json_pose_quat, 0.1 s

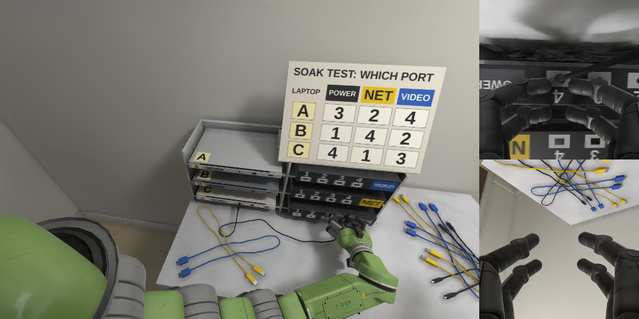R 499 -520 1110, 70 -26 -66, 34 94 0, 45, tips 18 -30 146, 18 31 146, -18 31 146, -18 -31 147. L 642 -123 871, 89 28 -35, -30 95 0, 16, tips 19 16 130, 18 -16 131, -18 -16 130, -18 16 131. Base. Head 25 41. Camera 109 32 1523, 68 32 -66, 42 -91 0
{"right": {"position": [0.499, -0.520, 1.110], "rotation": [0.403, 0.156, 0.899, -0.072], "gripper": 0.045, "thumb": [0.018, -0.030, 0.146], "index": [0.018, 0.031, 0.146], "middle": [-0.018, 0.031, 0.146], "ring": [-0.018, -0.031, 0.147]}, "left": {"position": [0.642, -0.123, 0.871], "rotation": [0.565, -0.125, 0.811, 0.086], "gripper": 0.016, "thumb": [0.019, 0.016, 0.130], "index": [0.018, -0.016, 0.131], "middle": [-0.018, -0.016, 0.130], "ring": [-0.018, 0.016, 0.131]}, "base": [0.000, 0.000, 0.000], "head": [0.433, 0.722]}

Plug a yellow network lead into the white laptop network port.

{"right": {"thumb": [0.018, -0.030, 0.147], "index": [0.018, 0.030, 0.146], "ring": [-0.018, -0.030, 0.147]}, "left": {"position": [0.635, -0.126, 0.872], "gripper": 0.017}}
